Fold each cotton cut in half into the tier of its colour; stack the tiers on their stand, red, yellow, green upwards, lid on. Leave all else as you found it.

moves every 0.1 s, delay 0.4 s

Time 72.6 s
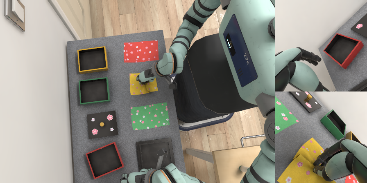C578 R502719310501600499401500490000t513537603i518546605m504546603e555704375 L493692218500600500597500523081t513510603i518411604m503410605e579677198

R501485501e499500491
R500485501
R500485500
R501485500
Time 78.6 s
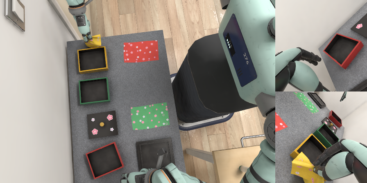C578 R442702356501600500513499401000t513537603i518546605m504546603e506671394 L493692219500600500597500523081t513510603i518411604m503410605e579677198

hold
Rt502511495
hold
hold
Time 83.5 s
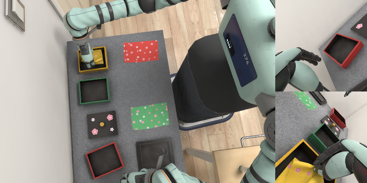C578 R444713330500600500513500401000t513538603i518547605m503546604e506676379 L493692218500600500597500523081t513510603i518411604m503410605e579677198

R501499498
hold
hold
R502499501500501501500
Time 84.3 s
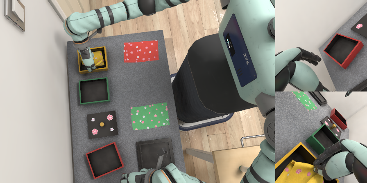C578 R445714327501600500514500401000t513538603i518547605m503546604e505676377 L493692218500600500597500523081t513510603i518411604m503410605e579677198

R502501501500500500500t500498500i499498499m500502501
Rt500492501i499502500m500504501
R501500501t500491502i499504500m500505502
Rt500488502i500507501m500509502
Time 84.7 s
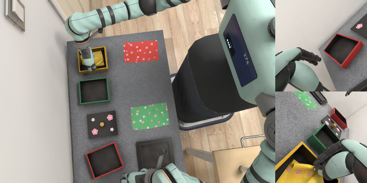C578 R445715328500600500513500401000t513538603i518547605m503545604e507677377 L493692218500600500597500523081t513510603i518411604m503410605e579677198

Rt500493501i500505500m501509502
Rt500497500i500502500m501508502
Rt500499500i500501500m501506501
Rt500499500m500504501
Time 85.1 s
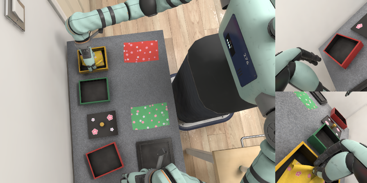C578 R445715328500600500513500401002t513532604i517548605m503547604e507678377 L493692218500600500597500523081t513510603i518411604m503410605e579678198

Ri500501500
hold
Rm500501500
Rm500499500
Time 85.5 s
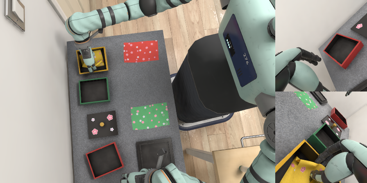C578 R445715328500600500513500401015t513526604i517552605m504555606e507678377 L493692218500600500597500523081t513510603i518411604m503410605e579678198

hold
hold
R501499500m500499500
hold
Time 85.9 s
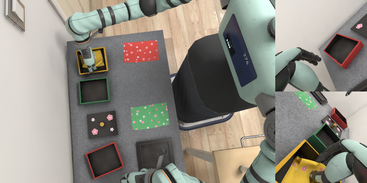C578 R445715328500600500513500401017t513525605i518553605m504556606e507678377 L493692218500600500597500523081t513510603i518411604m503410605e579677198

hold
hold
R501497501m499500500
R501495501t500498500i500502500m499502500
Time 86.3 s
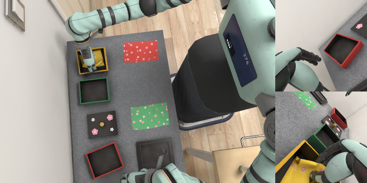C578 R445715328500600500513500401016t513525605i518553605m504554606e507678377 L493692218500600500597500523081t513510603i518411604m503410605e579677198

R501491501
R501487501t500497500i500503500m500503500
R500485502
R500484503t500498500i500502500m501502500
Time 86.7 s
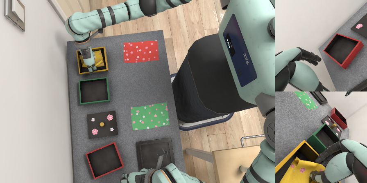C578 R445715328500600500513500401016t513525605i518553605m503554605e507678377 L493692218500600500597500523081t513510603i518411604m503410605e579678198

R500483504t500498500i500502500
R500483505t500498500i500502500m500502500
R500485506
R500488506
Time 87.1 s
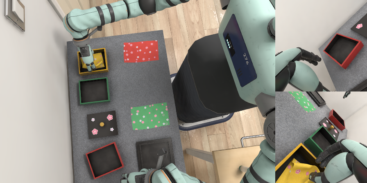C578 R445709328500600500513500401022t512522605i518557605m503557605e506676379 L493692218500600500597500523081t513510603i518411604m503410605e579677198

R501491505
R501494504
hold
hold
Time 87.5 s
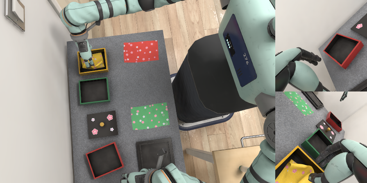C578 R445704331500600500513500401025t512520605i518558605m503559605e505674381 L493692218500600500597500523081t513510603i518411604m503410605e579677198

R501498501
hold
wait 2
R501499503t500495500i500505500m500505500
R500499506502500499500t500497500i500502500m500502500
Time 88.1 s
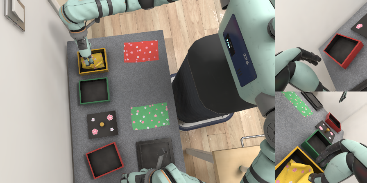C578 R445702332500600500513500401026t512520605i518558605m503559605e504674382 L493692218500600500597500523081t513510603i518411604m503410605e579678198

R499499511504500498500t500492500i500507500m500507500
R498499515505500498500t500498500i500502500m500501500
R498500517506500498500t500493500i500507500m500506500
R498500518508500497500t500499500i500501500m500501500
R499500517508500497500t501493500i500506500m500507500
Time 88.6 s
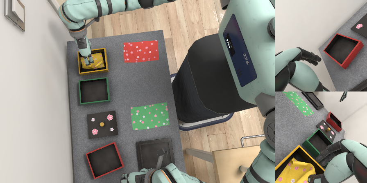C578 R444702334501600502513502401031t512517605i518561605m503562605e504673383 L493692218500600500597500523081t513510603i518411604m503410605e579678198

R499500514508500497500t501490500i500510500m500511500
R500501510508500497500t500484500i500515500m500516500
R500502507508501498500t500482499i500515500m500518500
R500504504507501498500t500485499i500511500m500514500
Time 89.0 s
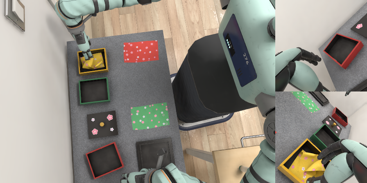C578 R443703341505599513513512402041t512512605i518566605m503566606e502670385 L493692218500600500597500523081t513510603i518411604m503410605e579678198

R500506502504500499500
R501512501i500505499
R502516500501500500500
R501512499
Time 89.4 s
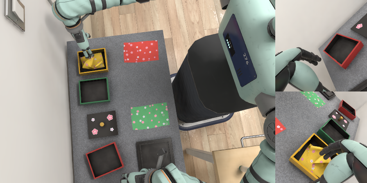C578 R443704346510597524513523404076t512495605i518583605m503584606e500666385 L493692218500600500597500523081t513510603i518411604m503410605e579678198

R501506500500500500500
R501502500
hold
hold
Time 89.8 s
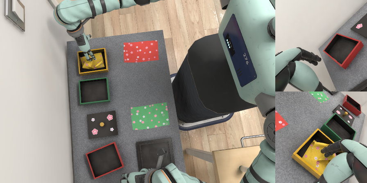C578 R443710346511596527514525404081t513490603i518588605m503589606e500667383 L493692218500600500597500523081t513510603i518411604m503410605e579678198

hold
hold
hold
R502497500
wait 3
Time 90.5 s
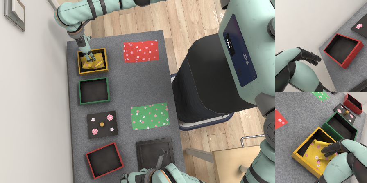C578 R443712346511596527514525404081t513489603i518589604m503589606e500668382 L493692218500600500597500523081t513510603i518411604m503410605e579677198

R501499501
R501501501
R501503501
R501504501
R501503501
R501502500
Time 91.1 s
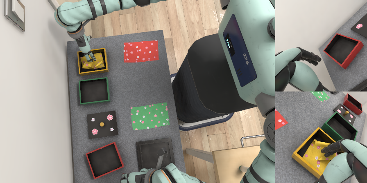C578 R443711346511596527514525404081t513489603i518589604m503589606e500668382 L493692218500600500597500523081t513510603i518411604m503410605e579678198

R501501500
R501501500
R502501500
R502501501
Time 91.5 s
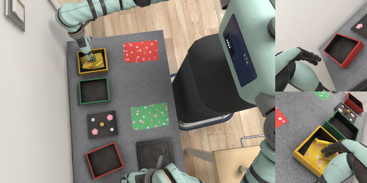C578 R443714346511596527514525404081t513489603i518589604m503589606e500668381 L493692218500600500597500523081t513510603i518411604m503410605e579678198

R501501501
R501501501
hold
hold
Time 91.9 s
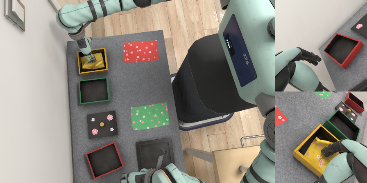C578 R443715346511596527514525404081t513489603i518589604m503589606e500669381 L493692218500600500597500523081t513510603i518411604m503410605e579678198

Rm500500499
R501499501
Rm501500499
hold
R501499501
R500499501m500500501
R498499501
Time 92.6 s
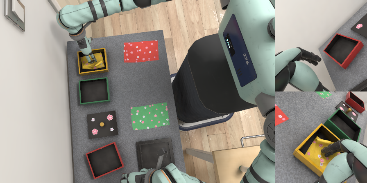C578 R443716346511596527514525404081t513489603i518589604m503589605e500669381 L493692218500600500597500523081t513510603i518411604m503410605e579678198

R497499501
R497499501m499500500
R496499501
R496499501
R496499501
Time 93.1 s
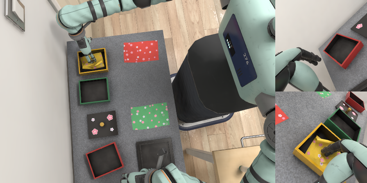C578 R442716346511596527514525404081t513489603i518589604m504590605e500668380 L493692218500600500597500523081t513510603i518411604m503410605e579677198

R497499501m499500500
R497499501
R496499501
R496499500m499500501
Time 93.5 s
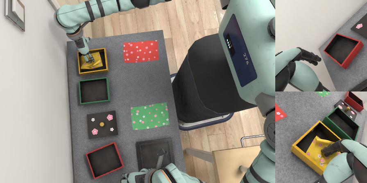C578 R440716346511596527514525404081t513489603i518589604m504590605e498666378 L493692218500600500597500523081t513510603i518411604m503410605e579678198

R497499500
R497499500
R496499500
R496499500
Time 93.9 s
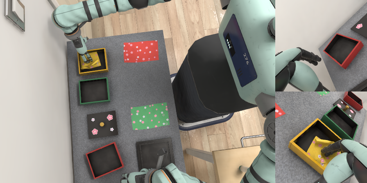C578 R438716347511596527514525404081t513489603i518589604m504590605e497664376 L493692218500600500597500523081t513510603i518411604m503410605e579678198

R497499500m498500500
R497499500
R497499500
R498498500m499501500
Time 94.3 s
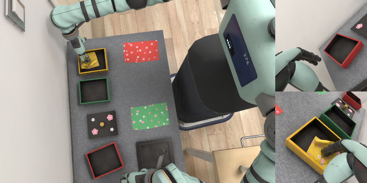C578 R436716346511596526514525404081t513489603i518589604m504589606e495661373 L493692218500600500597500523081t513510603i518411604m503410605e579678198

R500498500
R501499500
Rm500501499
hold
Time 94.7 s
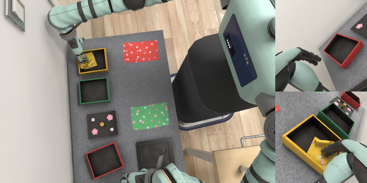C578 R433716346511596526514525404081t513489603i518589604m503589606e493657370 L493692218500600500597500523081t513510603i518411604m503410605e579678198

hold
Rm500501500
R503498501
R505498501m501501500
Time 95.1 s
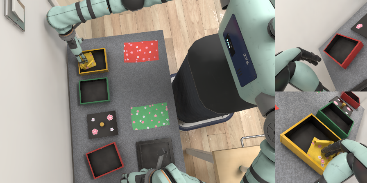C578 R433716346511596527514525404081t513489603i518589604m503589605e492655369 L493692218500600500597500523081t513510603i518411604m503410605e579678198

R507499500
R508499500
R509498501
R510499500
R510499500m500500501
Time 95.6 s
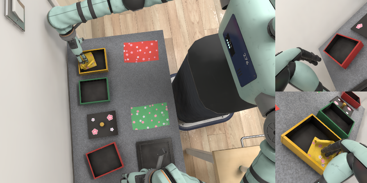C578 R433716346511596527514525404081t513489603i518589604m503590605e493657370 L493692218500600500597500523081t513510603i518411604m503410605e579677198

R509499500
R509499501501500500500
R510499501
R510499500500500500500
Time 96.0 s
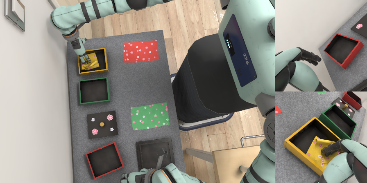C578 R437716345510596527514525404081t513489603i518589604m504590605e496662374 L493692218500600500597500523081t513510603i518411604m503410605e579677198

R509500500
R508500501
R507499501
R505499500
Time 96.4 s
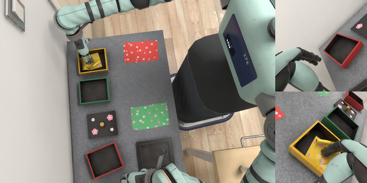C578 R440716345510596527513526404081t513489603i518589604m503590606e498666378 L493692218500600500597500523081t513510603i518411604m503410605e579677198

hold
Rm500500499
hold
hold
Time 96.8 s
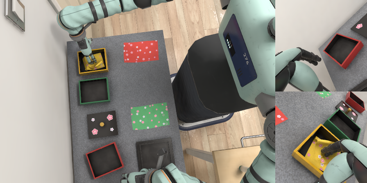C578 R443716345510596527513526404081t513489603i518589604m503590606e501669381 L493692218500600500597500523081t513510603i518411604m503410605e579678198

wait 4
Rm501500501
hold
hold
hold
R502496501m500499500 L501498501500502500500
R502492501499500501500t500502501i500499501m500498500 L500498502500504500500t500499500
R501487501498499501500 L500498502500507500500i500501500m500501500
R501481501496499501500t500504501i500497501m499498500 L499498503500511500500i500502501m500502500
R502479501495500502500t500506502m499500500 L499499504500514500500t500499500
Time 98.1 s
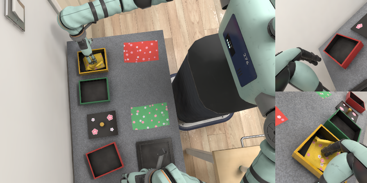C578 R443716345510596527513526404081t513489603i518589604m504590605e501669381 L493692218500600500597500523081t513510603i518411604m503410605e579677198

R502481501495500502500t500511502i500495501m500498500 L499499504500516501500t500499501m500502500
R502485501496503502500t500501500i500498500m500501500 L499498505500516501500
R503490500496506501500t500503501i500497501m500497500 L499499505500516500500t500498501i500502500m500502500
R505492499497508501500t500497500i500500499m500498500 L500499505500517500500
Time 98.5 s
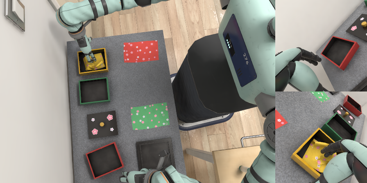C578 R443711345508597524514523404081t513491604i518587605m504588605e501669383 L493691219500600500599500511081t513509603i518412605m503411605e579677197

R507493498498509502500t500501500i500497500m500496500 L500499506501517500500t500498500i500502500m500502500e496500501
R510494497497510502500t500500499i500499499m500495500 L500499506500516500500t500498500m500502500e495501502
R512494496497509501500t500501499i500501499 L500499507500516500500t500498500i500502500m500502500e494499501
R514494495498509501500t500501499i500504498m500496500 L501499506500516500500t500496501i500504501e494499500
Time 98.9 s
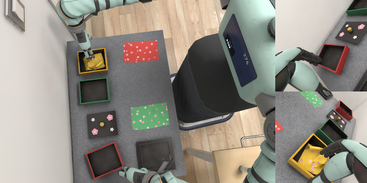C578 R444705345506598517509517402076t513497605i518584606m503587605e503670387 L492692221500600500599500487081t513508604i518414605m503413605e580675196

R515494495498509502500t500503500i500504498m500496500 L501500506500516500500t500498500i500502500m500502500
R515495494497509502500i500504498m500497500 L501500506500516500500t500495501i500503501
R516495493497509501500t500504501i500505499m500499500 L501499506500517500500t500499500i500501500m500502500
R517495492497509501500t500509501i500501500m500498500 L501499506500517500500t500498500i500502500
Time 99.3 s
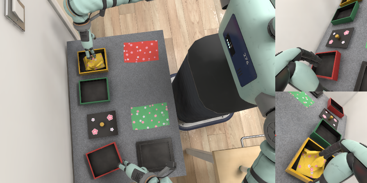C578 R448702343506599513492513401069t513498605i517579607m503581605e508675393 L492692224500600500591500459076t513505604i518417605m504416605e578675196

R517496491497509501500t500503500i500503499m500497500 L502500506501516500500t500494500i500504500m500503500
R517497491498509501500i500496499e513511499 L502500507501516500500t499500500i500499500m500501500
R517498490498509501500t500499499i500495499m500497500 L502500507500516500500t500495500i500503500m500503500
R517498490497509502500t500500499 L502500507500516500500t500502499i500499499
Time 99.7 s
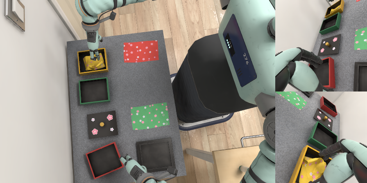C578 R454701340504600509480510403066t513501605i517580607m504578605e513678396 L492692227500600500579500439071t513502605i518419606m504417605e575674195

R516498490497509502500i500506499 L502500507500516500500t500497500i500502500e488500504
R514498490498509501500t500508500i500501500m500496500 L502500507500516500500t500502499m500502500e488500504
R514498489498509501500t500502500i500498499m500497500 L502500507500517500500t499500500i500501500m500502500e488498503
R514498488498509501500i500492499 L502500506500517500500t500497500i500503500
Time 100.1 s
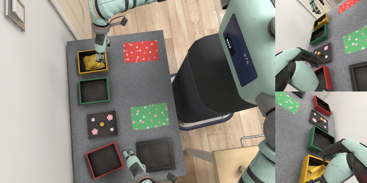C578 R461700335503600505466506406059t513504605i517577607m504575605e519683397 L492693230500600501561501421067t513499605i518421606m504419605e572673196

R513498487499510501500t500503500i500501500m500498500 L502500506500516500500t500499500i500501500m500502500
R513499487500510500500t500509500i500499501m500496500 L502500506500516500500t500497500
R514500487500509500500t499500500i500496500m500499500 L503500506500516500500t500493500i500503500m500503500
R514500485500509500500t500501500i500495500 L503500507499516500500t500499500i500501500m500501500
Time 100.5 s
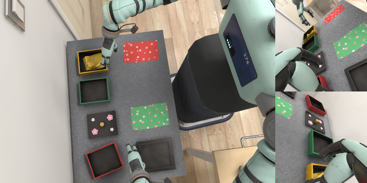C578 R468699330501600501452501412053t513509605i517577606m504572605e524687396 L493694233500600501539501408064t513499604i518422606m504422605e568672197

R514500484500509500500t500496500i501496499 L504500507499516500500t500495500i500504500m500502500
R515500484500510500500 L505500508500516500500t500503500i500501500
R516501484500510500500i500498500m500499500e508510481 L506501508500516500500t500501500m500502500
R517502484500509500500t500499500i500499500 L506501508500516500500t500502500
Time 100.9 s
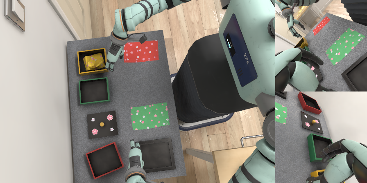C578 R473699324500600500440500420046t513513605i517574606m504569605e527690393 L494695235500600501515501401059t513495605i518424606m504424605e563670198

R517502485500509500500t500501500 L506502509500517500500t500500499i500501500m500502500
R516501485500510500500t499500500 L506502509500517500500t500496500i500502500m500501500
R515501484500510500500t500501500 L507503509500516500500t500499500i500501500m500502500e491500507
R515502483500509500500i500499500m500499500 L506503509500516500500t500496500i500501500e491501507
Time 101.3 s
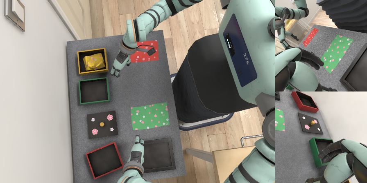C578 R480700317500600500428500430048t513510605i518570605m504570605e530694386 L496696238500600500489500401055t513494605i518427606m504426605e559668198

R515502483500509500500e504503484 L506504509500516500500t500499500i500501500m500502500e490500506
R515503484500509500500t500505500i500497500m500498500e498500489 L507504510500516500500t500496500i500502500m500501500
R515503484500509500500t500501500i500499500m500499500e497499489 L508504511500516500500t499500500m500502500
R515503484500510500500e498499488 L508505510500516500500t500497500m500501500
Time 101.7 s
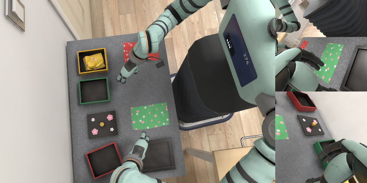C578 R486702309501600500418501442047t513510605i518569605m504569605e534698377 L498697242500600501464501407052t513492604i518428606m504427605e555667200

R515503485499510500500t500499500i500499500m500499500e500499486 L508505510499517500500t500501500i500502500m500502500
R514503485499509500500e505501484 L508505510500517500500t500497500m500501500e490492502
R514503486500509500500t500501500e510503480 L508505510500516500500t501500500i500502500m500502500e490490500
R513503487500509500500 L508505511500516500500t500496500e490494504
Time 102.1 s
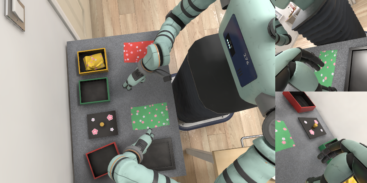C578 R493704302501600500411501455043t513512605i518567605m504568606e535699371 L501700246500600501442501419048t513490604i518429606m504429605e551667203

R512504487500510500500 L507507511500516500500t500499500i500502500m500502500e490496506
R511504488500510500500m500499500 L506507511500516500500t500497500i500502500e489495506
R511504490500509500500e507500486 L506507511500516500500t500501500m500502500e489495506
R510506490500506500500e498498493 L506508511500516500500t500496500i500502500e489495507
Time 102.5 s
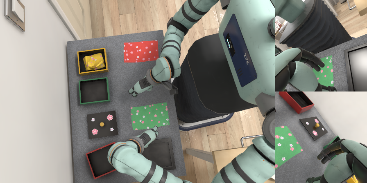C578 R499706295501600500405501469043t513512605i518567605m504567606e538699364 L505703250500600500423500436045t513489604i517431606m504431605e548665204

R507508490500504500500e492497497 L505509511500516500500t500501500i500501500m499500500e489496508
R504511490 L504511511500515500500m500501500e490501511
R502514489 L504512512500512500500e491503512
R501515490 L501514512500509500500t500501500e492504512
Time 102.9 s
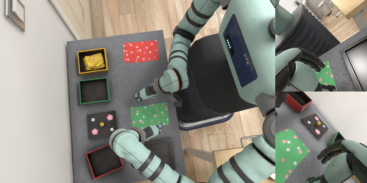C578 R504708289501600500401501483041t513512605i518566605m504566606e543700356 L508707254500600500409501458041t513487604i517433606m504433605e543663206

R500513491 L499515511500506500500e494507514
R500509494 L499512509500504501500
R501505497 L500507506500503501500
R501501499
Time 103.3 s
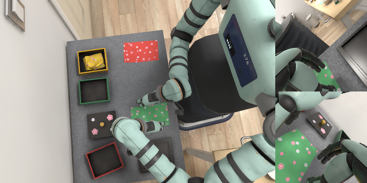C578 R506714284501600501401501487041t513512605i518566605m504566606e541699354 L509712259501600500402501479041t513487604i517434606m503434605e539662210

hold
hold
hold
hold
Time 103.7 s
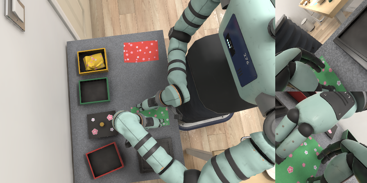C578 R506719280501600500401501487041t513512605i518566605m504566606e538698354 L509718262501600500401501487041t513487604i517434606m504434605e537665215

L501498501
L501497502
hold
L501498501
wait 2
R500501500 L501502500
